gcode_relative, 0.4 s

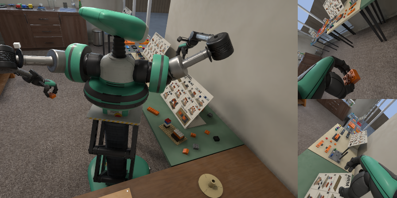R 422 -361 391, 0 0 -100, 94 35 0, 50, tips 15 14 124, 24 79 125, 7 79 125, -10 41 66, -21 39 59. L 142 489 133, 6 21 -98, -92 39 3, 25, tips 16 -26 124, 24 -66 125, 7 -66 125, -10 -43 56, -22 -42 51. Base. Camera -755 -164 884, 80 -1 -60, 7 -99 11

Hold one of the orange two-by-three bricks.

T1 G91 G1 X0.0 Y0.0 Z0.0 A0.0 B0.0 C0.0 S49.9
T2 G91 G1 X0.0 Y0.0 Z0.0 A0.0 B0.0 C0.0 S10.7
M100 (base) -1.5 -14.9 9.6
